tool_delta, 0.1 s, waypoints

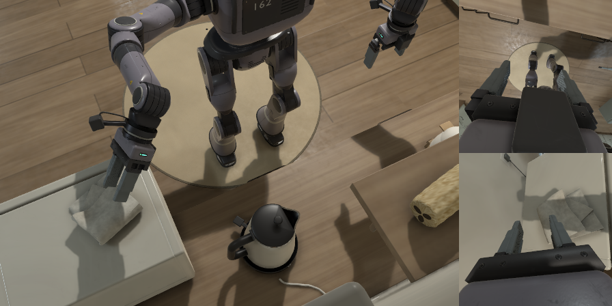R -258 830 326, -43 61 -67, -55 42 72, 52. L 421 955 771, 0 100 0, -91 0 -42, 94. Camera 2121, -2 90 44, 100 2 0

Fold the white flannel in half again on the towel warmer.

R497526531493490470494 L500500500
